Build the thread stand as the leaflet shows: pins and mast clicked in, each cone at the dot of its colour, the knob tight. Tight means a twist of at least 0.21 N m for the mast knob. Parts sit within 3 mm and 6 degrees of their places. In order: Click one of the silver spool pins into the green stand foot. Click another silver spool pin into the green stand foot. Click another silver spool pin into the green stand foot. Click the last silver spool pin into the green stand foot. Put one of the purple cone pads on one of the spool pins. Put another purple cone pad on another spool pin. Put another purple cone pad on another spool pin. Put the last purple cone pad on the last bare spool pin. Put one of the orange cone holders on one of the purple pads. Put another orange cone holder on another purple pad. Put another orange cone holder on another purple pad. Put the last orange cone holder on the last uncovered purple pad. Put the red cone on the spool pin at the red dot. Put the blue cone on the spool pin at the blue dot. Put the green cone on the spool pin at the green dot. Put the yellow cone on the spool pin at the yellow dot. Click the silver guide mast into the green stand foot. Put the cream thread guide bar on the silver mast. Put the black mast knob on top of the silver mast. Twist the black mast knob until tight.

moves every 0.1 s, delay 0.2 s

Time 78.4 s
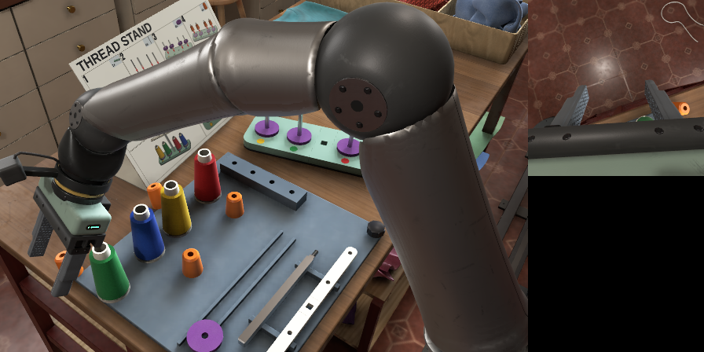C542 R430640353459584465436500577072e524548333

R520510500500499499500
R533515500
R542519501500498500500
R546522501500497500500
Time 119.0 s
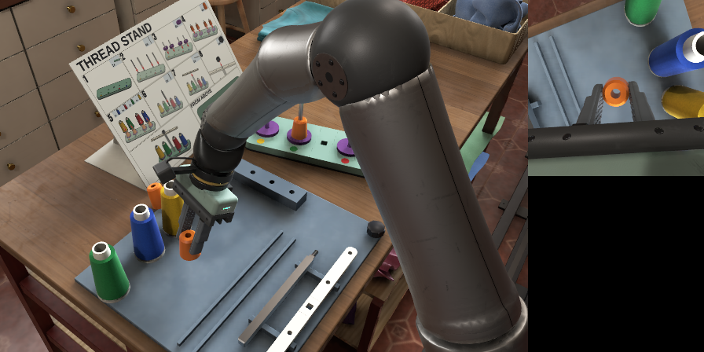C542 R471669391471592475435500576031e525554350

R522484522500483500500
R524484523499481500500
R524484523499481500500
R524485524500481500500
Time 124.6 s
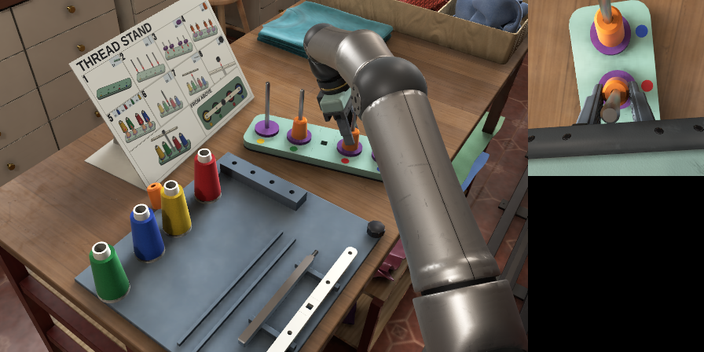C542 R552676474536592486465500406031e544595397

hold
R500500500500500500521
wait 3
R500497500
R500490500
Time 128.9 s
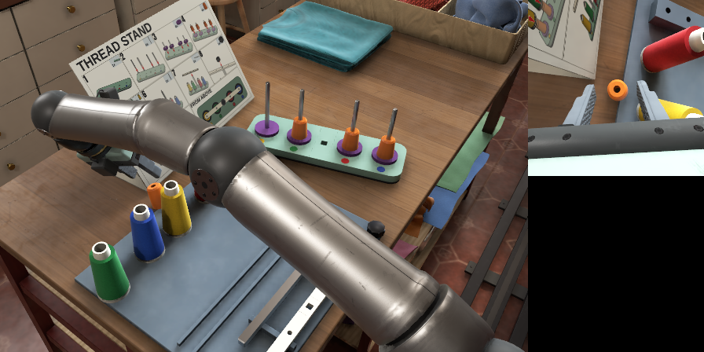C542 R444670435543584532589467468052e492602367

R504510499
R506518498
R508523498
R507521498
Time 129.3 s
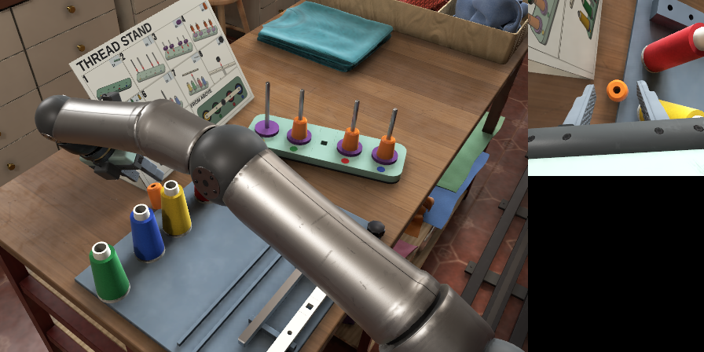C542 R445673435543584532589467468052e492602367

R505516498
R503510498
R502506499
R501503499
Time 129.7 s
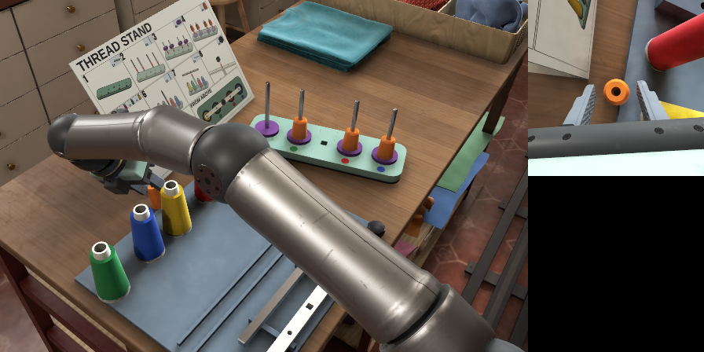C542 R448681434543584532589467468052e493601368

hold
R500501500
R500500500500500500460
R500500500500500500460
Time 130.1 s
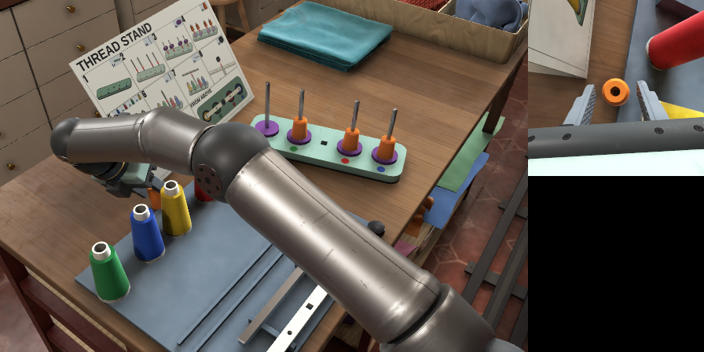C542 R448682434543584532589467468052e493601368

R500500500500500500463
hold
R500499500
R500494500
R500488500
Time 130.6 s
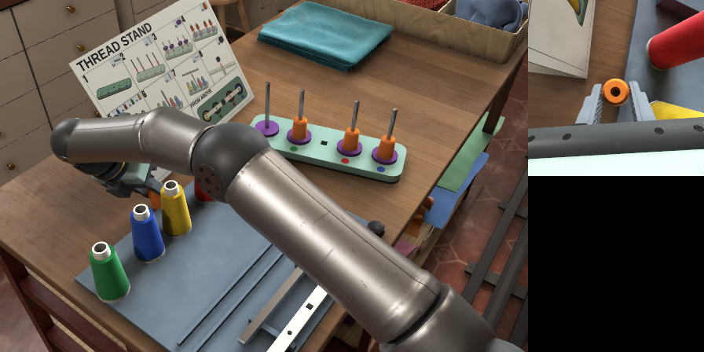C542 R448683434543584532589467468032e493601368

R500480500
R500474500
R500476500
R500484500
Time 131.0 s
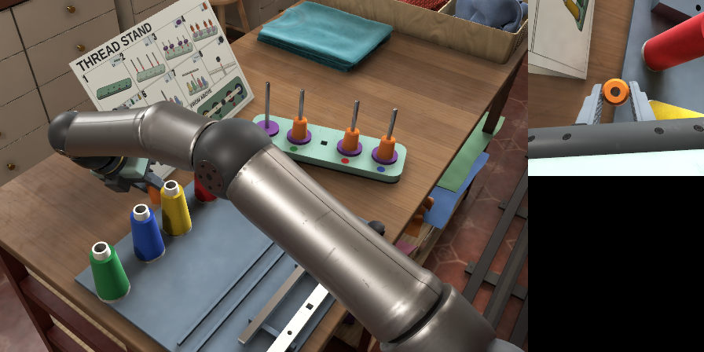C542 R448678434543584532589467468032e494599367

R500493500
R500498500
hold
hold
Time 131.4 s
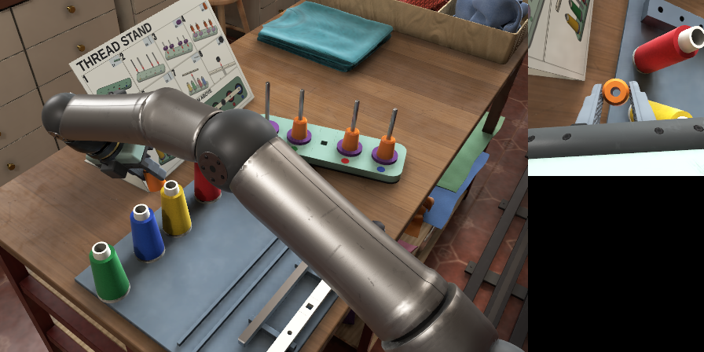C542 R448670434543584532589467468032e495595366

R503495503501500501500
R506489506
R512478511501500502500
R517470516502500503500
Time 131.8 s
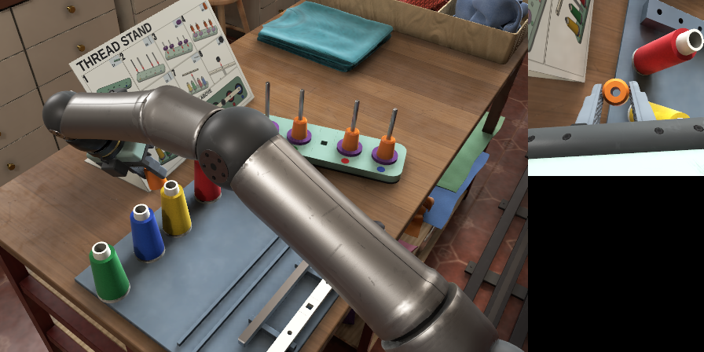C542 R449669435543584533589468468032e495595366

R522464521502500504500
R523464524502500504500
R527470528503500504500
R531478531504500505500
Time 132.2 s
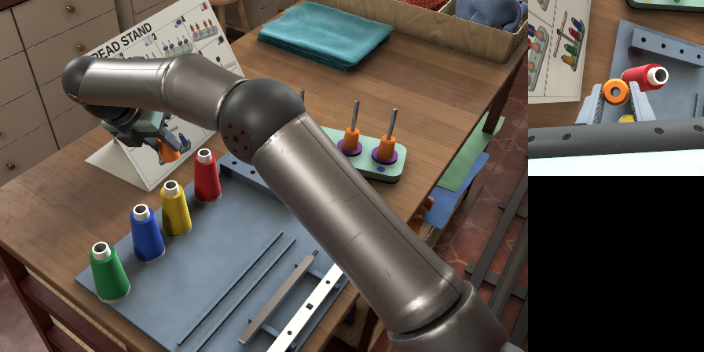C542 R457655443538585535591473467032e502585367

R534485533504500505500
R535490535504500505500
R536492536505500506500
R536492536505500506500
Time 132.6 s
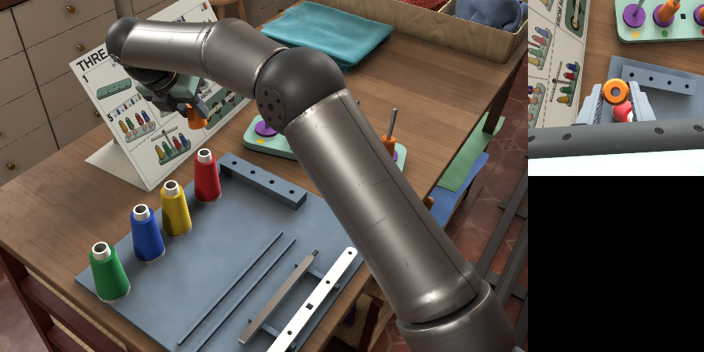C542 R470646457532586540592481466032e512577370

R536491535504500506500
R535493535504500505500
R533493533504500505500
R529493529504500505500
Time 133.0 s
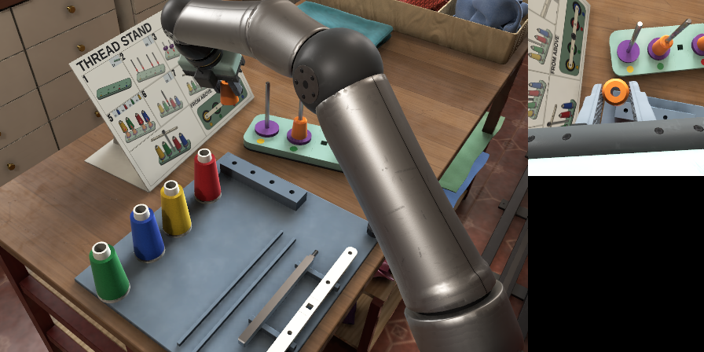C542 R486643473524586545593492465032e523574375

R521495522503500504500
R513496513502500502500
R506499506
R502499502501500500500
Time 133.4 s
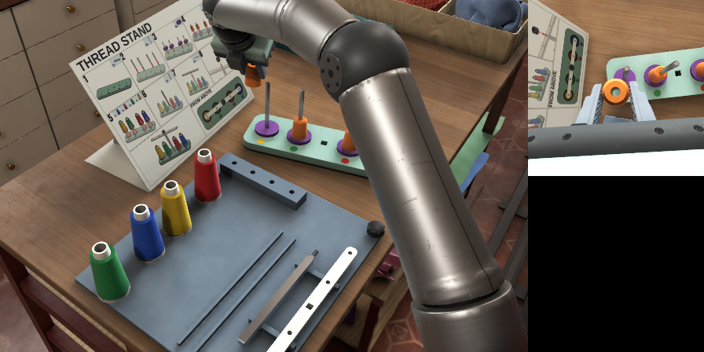C542 R497640485519585549594499465032e530574379

hold
hold
R504501503
R509501507
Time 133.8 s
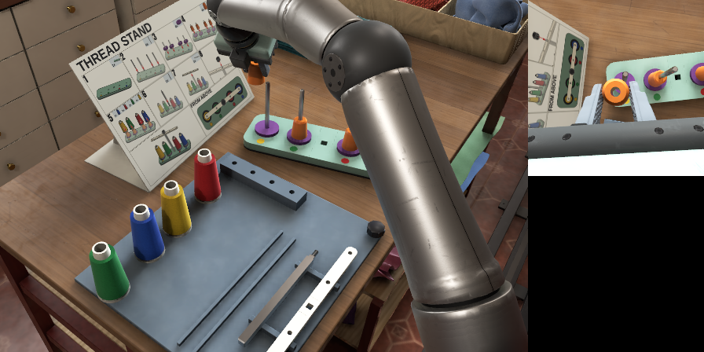C542 R498640486519585550594500465032e531574380

R513502512
R515503513
R511506509
R505507504
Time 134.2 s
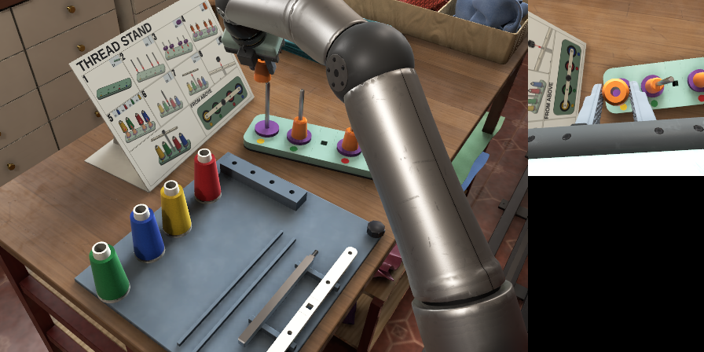C542 R502641490519585550594500465032e532575381

R501509501
R500510501
R500511500
R499514500499500500500
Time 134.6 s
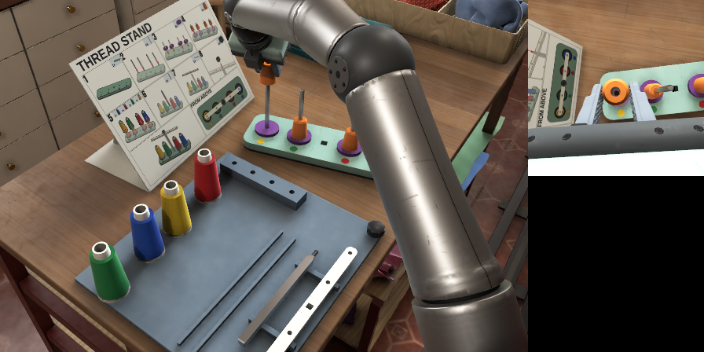C542 R504644491519585550594500465032e534577383

R500518500
R500523500
R500531499
R500538499
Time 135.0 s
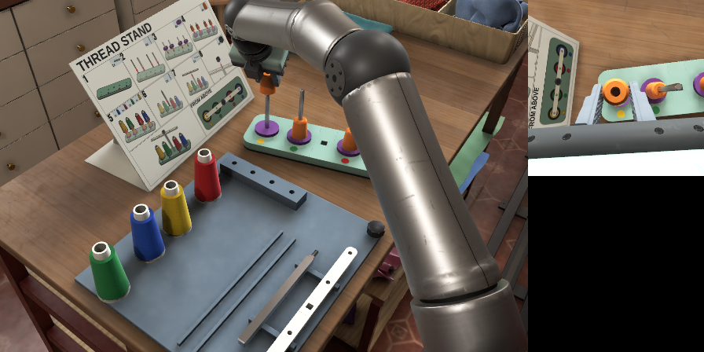C542 R504651492519585549594499465032e533579385

R500538500
R500534500
R500528500
R500521500
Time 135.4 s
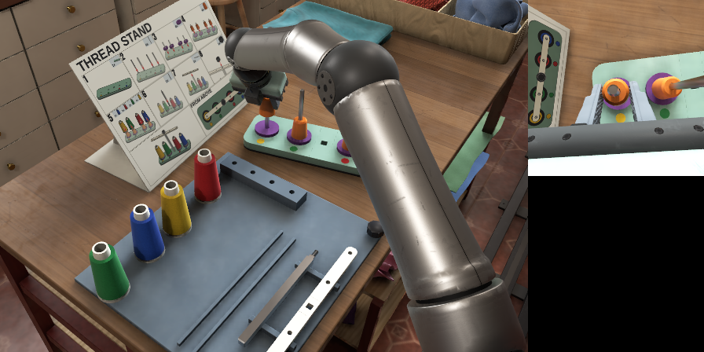C542 R504667491519585549594499465032e531584387

R500513500
R500508500
R500504499
R500502499
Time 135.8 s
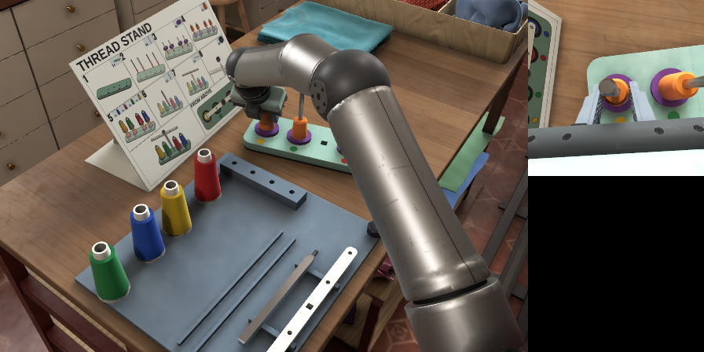C542 R504675491519585549594499465032e529588389

hold
hold
R500501500500500500520
hold
hold
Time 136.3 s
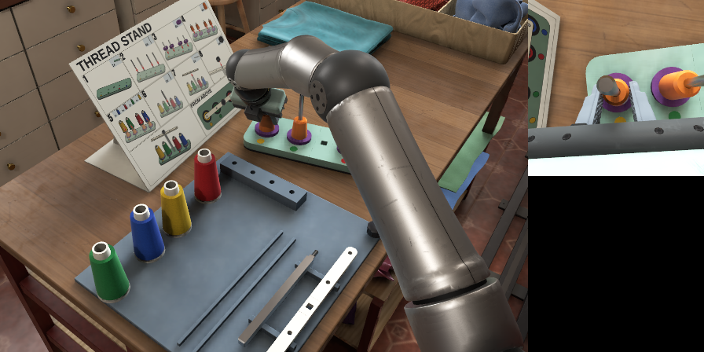C542 R504676491519585549594499465032e529588389

hold
R500496500
R499490500
R499480498
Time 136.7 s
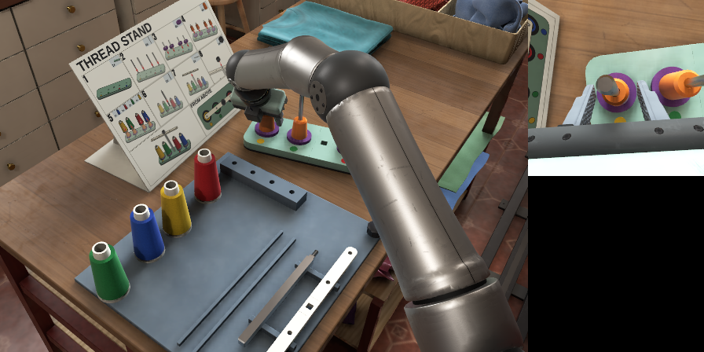C542 R504676491519585549594499465052e529588389

R498468496499501500500
R495458492498501501500
R492454487496502502500
R490458482494503502500
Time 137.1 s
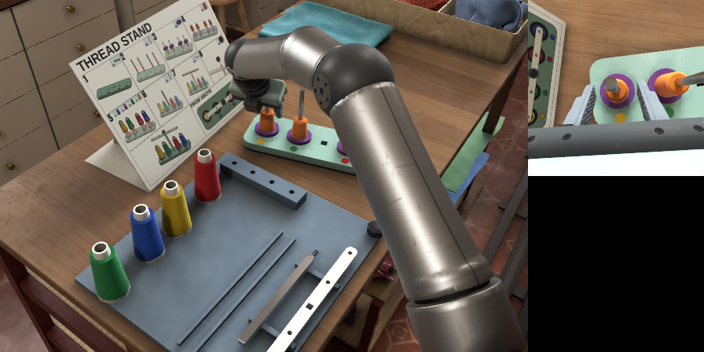C542 R503667490519585548593499464052e530584387

R488467479494503503500
R483479474492504504500
R479492466490505504500
R474502460488506505511
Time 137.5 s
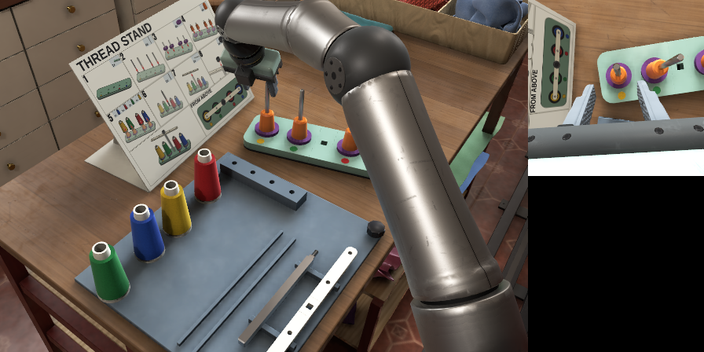C542 R499650483518589542592500461052e532576382

R472505455488507507500
R471506454488507508500
R471507453487507508500
R471507455487506508500
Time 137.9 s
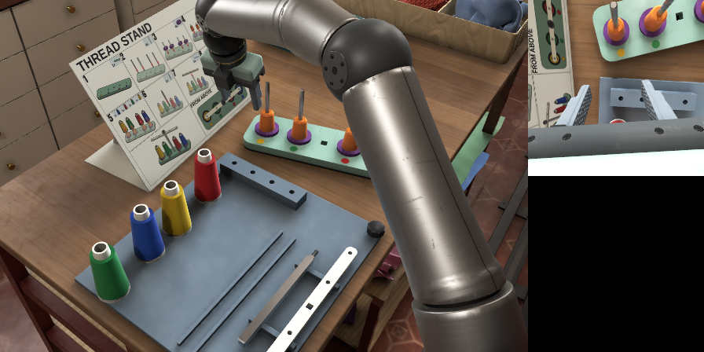C542 R489648466513596525588500453063e531572378

R473506458488506507500
R478504466491505506500
R485503477494503504500
R493501488497502503500
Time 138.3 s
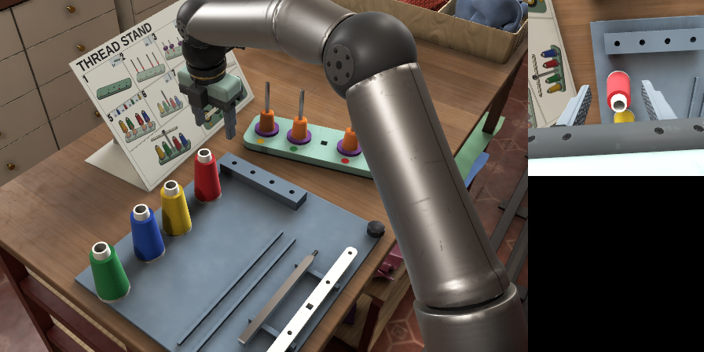C542 R477651446504600506583500444063e531569375

hold
hold
hold
hold
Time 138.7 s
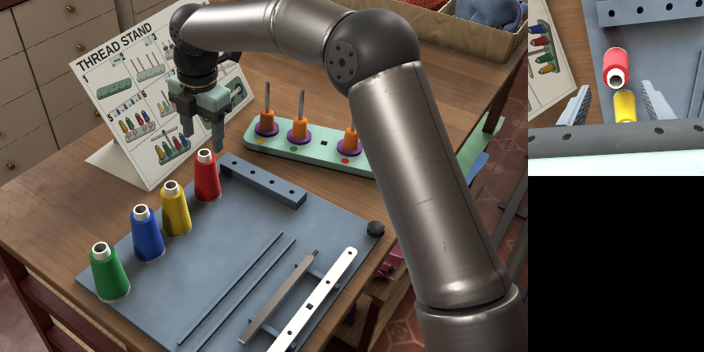C542 R473652439500600501581501442063e531568374

hold
R500506500
R500513500
R500523500499500499500
R500529500
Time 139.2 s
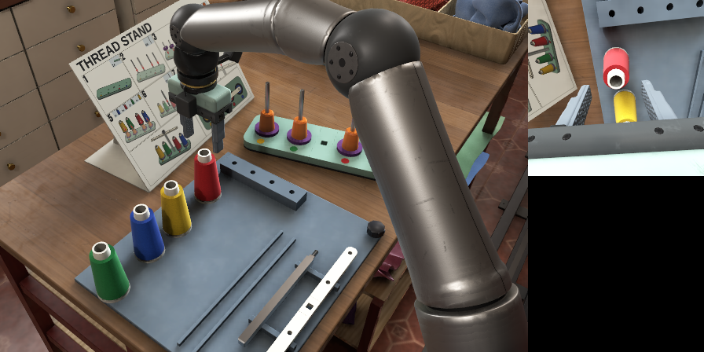C542 R473653439499600500581501442063e531568374

R499528500
R500521500
R500513500
R501508500
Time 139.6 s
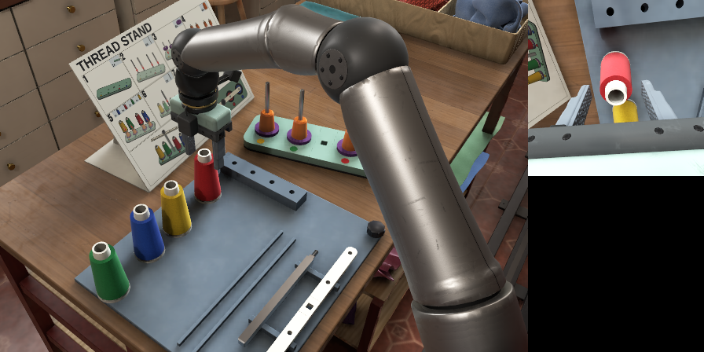C542 R473664439500600499581499442063e529572377

R500504500
R500502500
hold
R501500500500500500460
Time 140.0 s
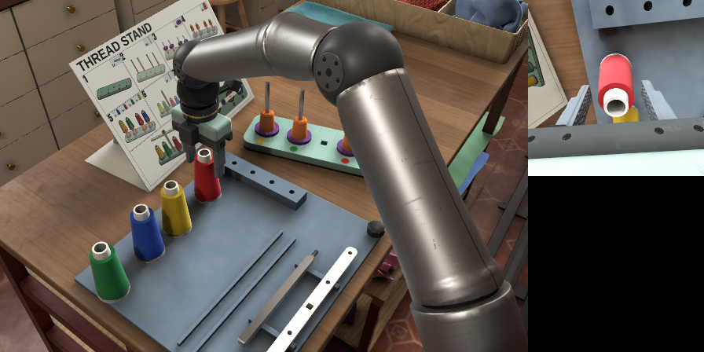C542 R473668439500600500581499442063e528573378

R500500500500500500460
R500500500500500500460
R500500500500500500490
R500499500500500500490
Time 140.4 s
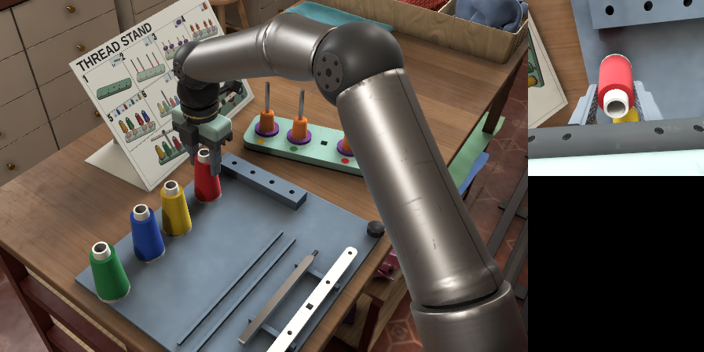C542 R473668439500600500581499442043e528573378

R500494500500500500490
R500487500
R500479500
R500474500
R500477500
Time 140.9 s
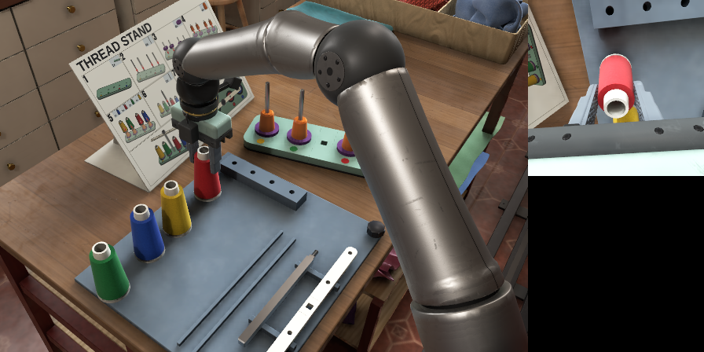C542 R473666439500600500581499442043e529572377

R500484500
R500493500
R500497500
hold
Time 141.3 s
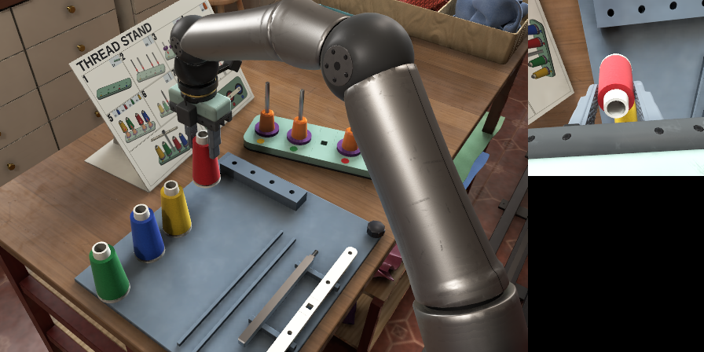C542 R473656439500600500581500442043e530569375

hold
R504497502
R511493504500501500500
R521486509500502500500
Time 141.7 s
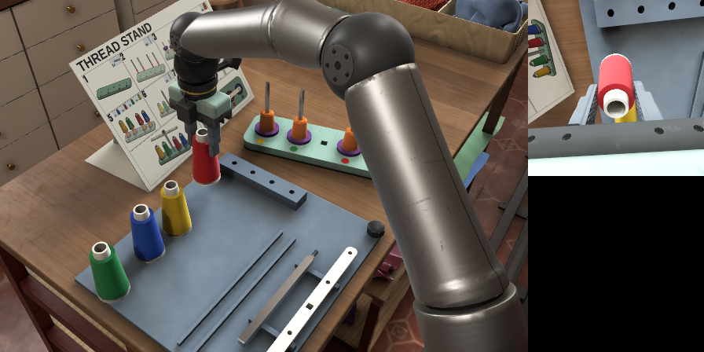C542 R473656439500600500581499442043e530569375

R530481513500503500500
R537478516500503500500
R540476517500504500500
R541476517500504500500
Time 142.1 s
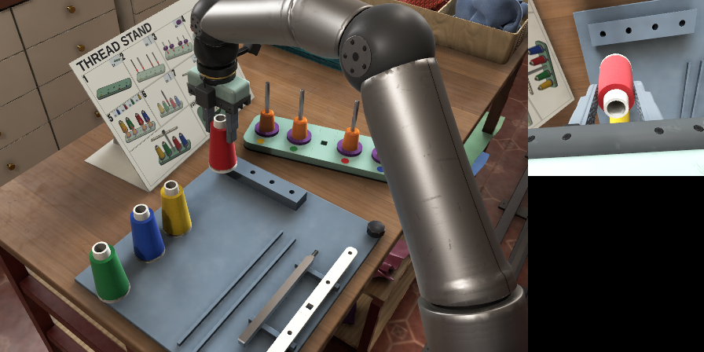C542 R484649444500600500579500439043e535567375

R542478518500504500500
R543480518500504500500
R544482518500504500500
R544483519500504500500
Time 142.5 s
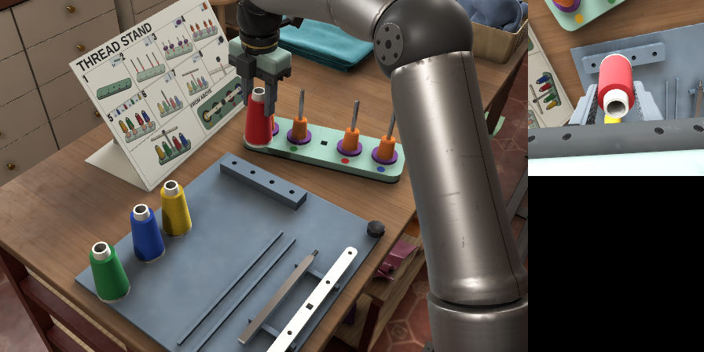C542 R502639452500600500575500434043e544563374

R544483519500504500500
R544485519500504500500
R544486519500505499500
R545488519500505499500
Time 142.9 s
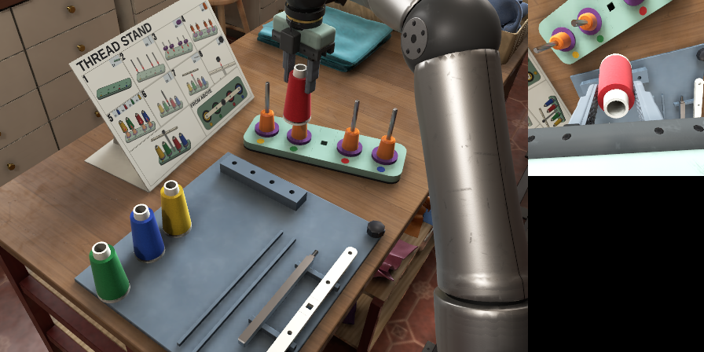C542 R521631461500600500571500430043e551563376

R545490519500504500500
R543494518500504500500
R538498516500504500500
R527499512
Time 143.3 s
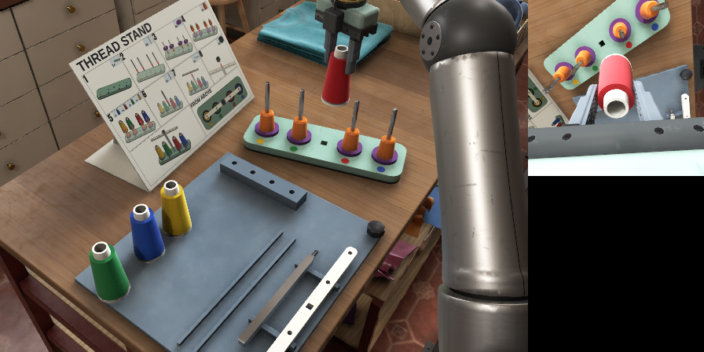C542 R541627470500600499566500425043e558566381

R517499507500501500500
R507500503
hold
hold
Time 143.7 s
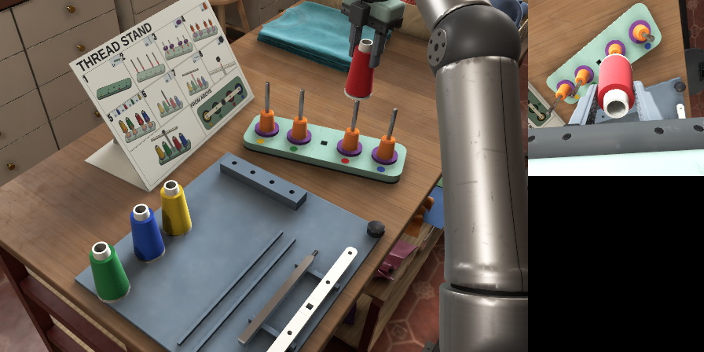C542 R551626474500600499564499423043e562571385

hold
R500506500
R500514500
R500526500
R500535500
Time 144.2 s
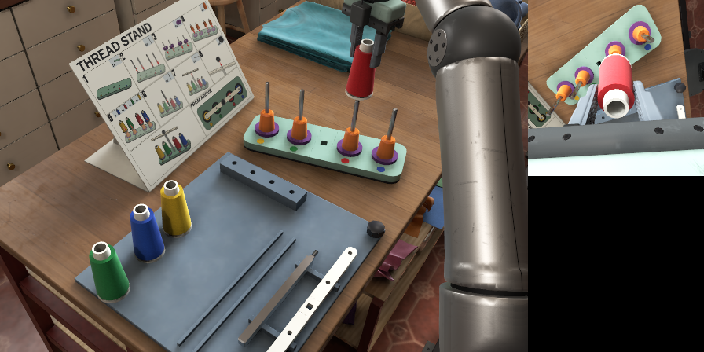C542 R551627474500600499564499423043e563571385

R500541500
R499543500
R499541500
R500537500
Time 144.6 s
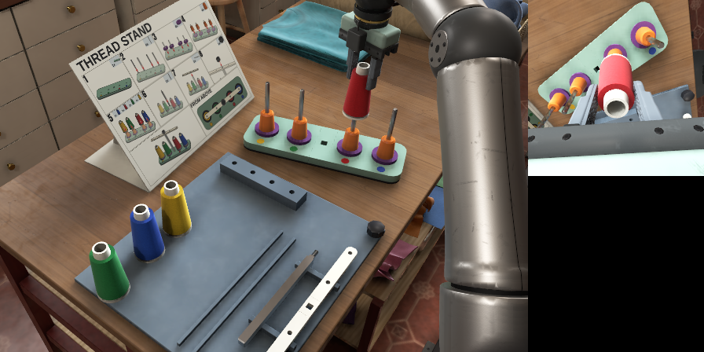C542 R551642474500600499564499423043e563572386

R500529500
R500522500
R500514500500500499500
R500509500
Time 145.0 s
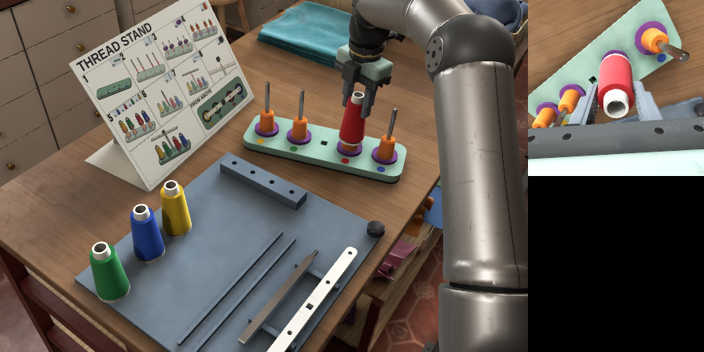C542 R551658475500600499564499423043e564576389

R500505500
hold
hold
hold
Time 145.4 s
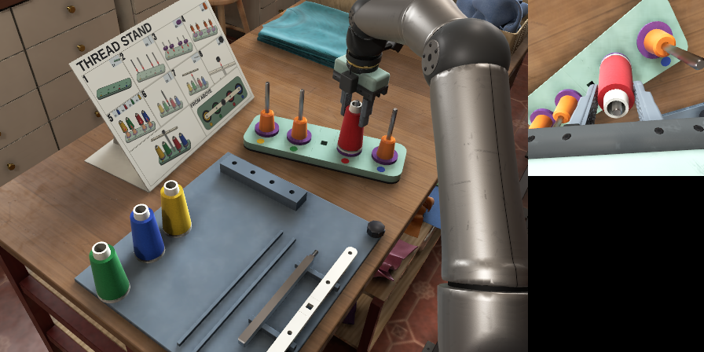C542 R551663475501600499564499423043e563577390

R500501500500500500521
hold
hold
hold
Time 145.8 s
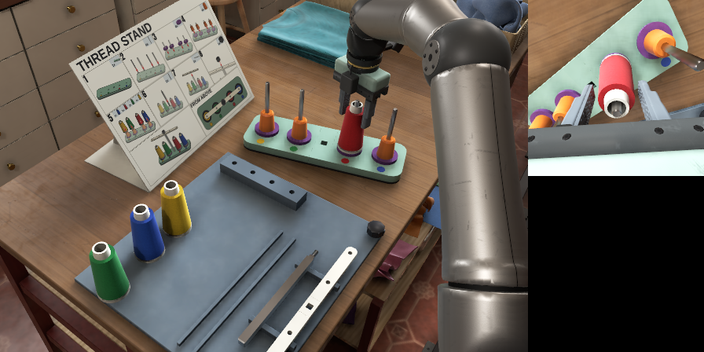C542 R551663475501600499564499423064e563577390

R500496500
R499490500
R497481499
R495471496500501500500
R488468491
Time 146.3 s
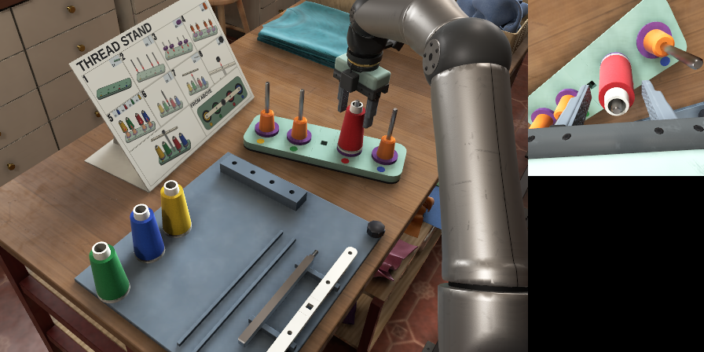C542 R551661475501600499564499423064e563577389

R479473485500502500500
R469481480500502500500
R463486474500502500500
R459489471500503500500
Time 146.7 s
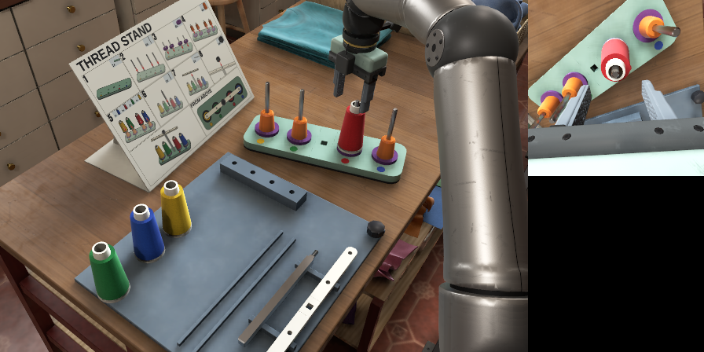C542 R546649471501600499562499422064e561570384

R457491471500504500500e488483481
R457493471500503500500
R458494471500503500500
R456495470500503500500
